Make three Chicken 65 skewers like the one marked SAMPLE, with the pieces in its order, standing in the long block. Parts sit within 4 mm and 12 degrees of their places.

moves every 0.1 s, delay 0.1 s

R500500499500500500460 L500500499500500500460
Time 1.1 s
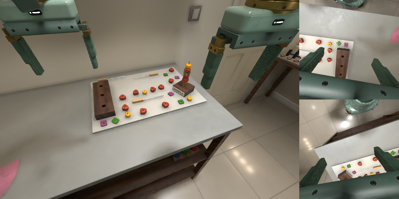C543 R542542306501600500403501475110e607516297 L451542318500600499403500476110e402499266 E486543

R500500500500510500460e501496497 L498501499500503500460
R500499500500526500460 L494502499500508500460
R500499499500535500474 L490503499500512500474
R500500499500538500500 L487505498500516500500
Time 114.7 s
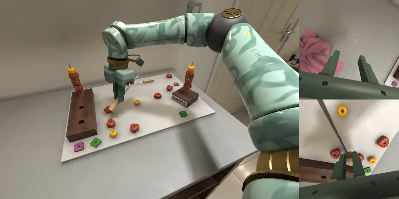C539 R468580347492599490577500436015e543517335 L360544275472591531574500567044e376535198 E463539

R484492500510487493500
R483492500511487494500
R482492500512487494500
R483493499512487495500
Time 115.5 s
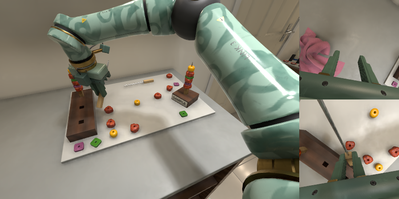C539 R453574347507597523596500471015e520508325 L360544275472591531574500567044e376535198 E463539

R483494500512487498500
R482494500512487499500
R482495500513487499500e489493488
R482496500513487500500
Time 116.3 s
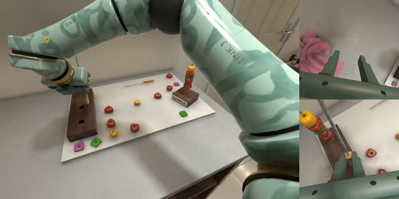C539 R437570347494580559600500510015e509503316 L361543275472591531574500567044e376535198 E463539

R483502501512488502500
R486506500511488503500
R491509499510490503500
R496508500507492503500
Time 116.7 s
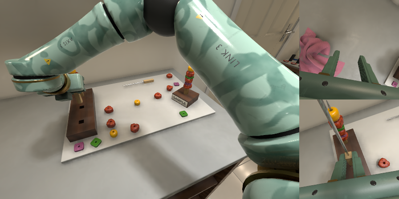C539 R430572348479568570596500528015e507504314 L361543275472591531574500567044e376535198 E463539

R498506499505494502500
hold
hold
hold
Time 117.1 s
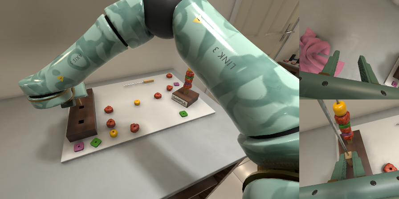C539 R428575348471561573593500537015e507505315 L361543275472591531574500567044e376535198 E463539

R500498502
R499497503
hold
R500498500
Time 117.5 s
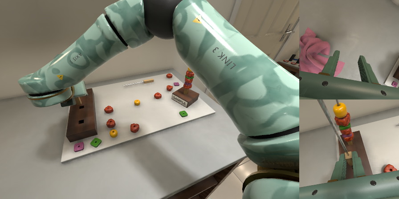C539 R428574348471562573593500537015e507505315 L361543275472591531574500567044e376535198 E463539

hold
R501499500
hold
R500498502
R499497503
R499497502
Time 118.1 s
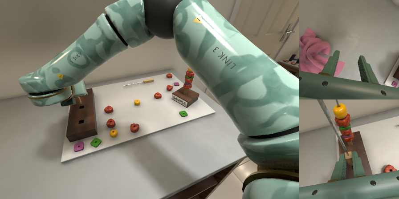C539 R428574349471562573593500537015e507505315 L361543275472591531574500567044e376535198 E463539

hold
hold
hold
R500498501
R500497503
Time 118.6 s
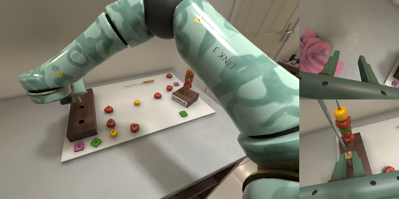C539 R428573350471562573593500537015e507505315 L361543275472591531574500567044e376535198 E463539

R500497502
hold
hold
hold
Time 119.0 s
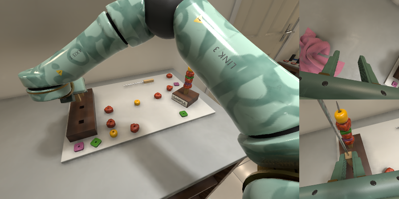C539 R427572350471562573593500537015e507505316 L361543275472591531574500567044e376535198 E463539

R500498501
R499497503
hold
hold
hold
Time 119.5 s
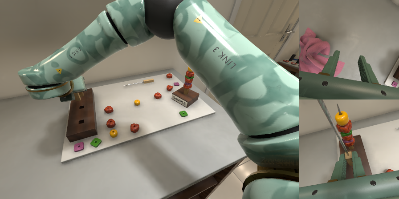C539 R427572351471562573593500537015e507505316 L361543275472591531574500567044e376535198 E463539

R500497501
R499496503
hold
hold
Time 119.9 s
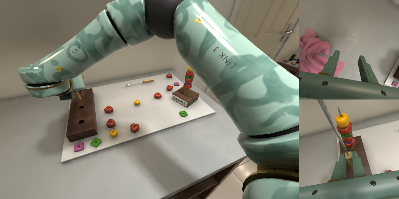C539 R426571352471562573593500537015e507505316 L361543275472591531574500567044e376535198 E463539

hold
R504504495
R508508490
R508510490
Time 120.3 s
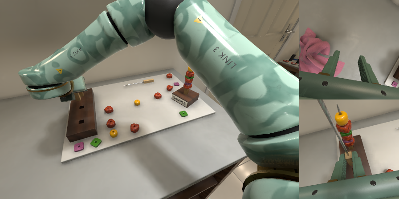C539 R428572351471562573593500537015e507505316 L361543275472591531574500567044e376535198 E463539

R506510492
R504506495
hold
hold
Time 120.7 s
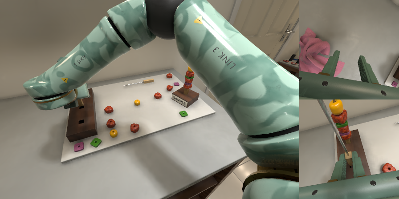C539 R430576348471562573593500537015e508505316 L361543275472591531574500567044e376535198 E463539

hold
R500502498
R500505497
R500505498
R500505500499500501500
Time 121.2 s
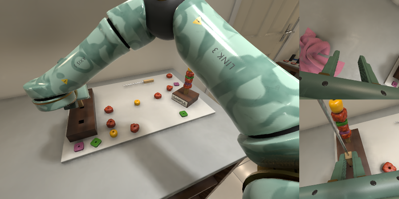C539 R430577348471562573593500537015e507506316 L361543275472591531574500567044e376535198 E463539

R500504500
R500504500
R500504500
R500503500
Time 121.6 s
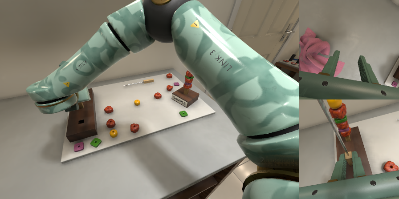C539 R429579348471562573593501537015e507507317 L361543275472591531574500567044e376535198 E463539

R500502500
hold
hold
hold
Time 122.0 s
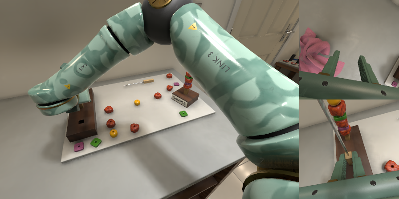C539 R429580348471562573593501537015e506508317 L361543275472591531574500567044e376535198 E463539

R500504500
R500508499e496502498
R500511499
R500510500
R500507500
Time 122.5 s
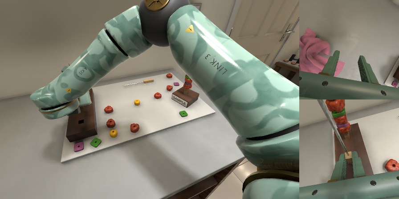C539 R429583348471562573593501537015e505509316 L361543275472591531574500567044e376535198 E463539

R500503500500500500519
hold
R500502500
hold
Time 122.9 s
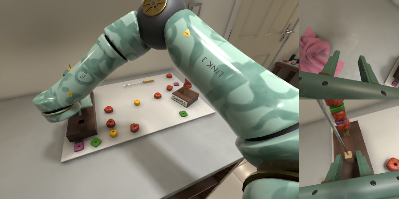C539 R429586348471562573593501537034e504510317 L361543275472591532574500567044e376535198 E463539

hold
hold
hold
R509494490500499500500
